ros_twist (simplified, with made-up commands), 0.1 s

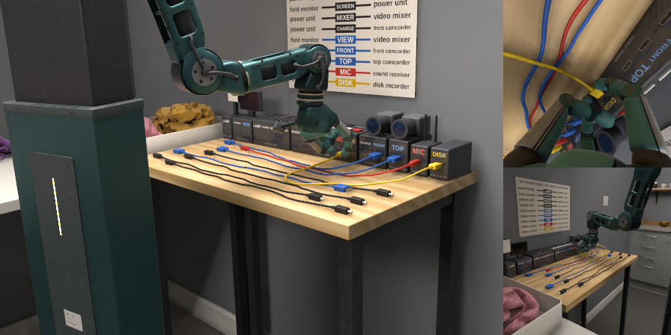R 456 -201 32, 57 -12 -81, 79 -20 58, 32, tips 0 30 107, 19 11 152, -19 11 152. Base. Camera -724 -786 355, 79 55 -26, 56 -83 -5

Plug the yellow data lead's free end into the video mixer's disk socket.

twist: {linear: {x: -0.012, y: 0.002, z: -0.009}, angular: {x: 0.00, y: 0.00, z: 0.00}}
gripper: {position: 0.033}
thumb: {thumb_x: 0.000, thumb_y: 0.000, thumb_z: 0.000}
index: {index_x: 0.000, index_y: 0.000, index_z: 0.000}
middle: {middle_x: 0.000, middle_y: 0.000, middle_z: 0.000}
cmd_vel: {linear: {x: 0.000, y: 0.000}, angular: {z: 0.00}}
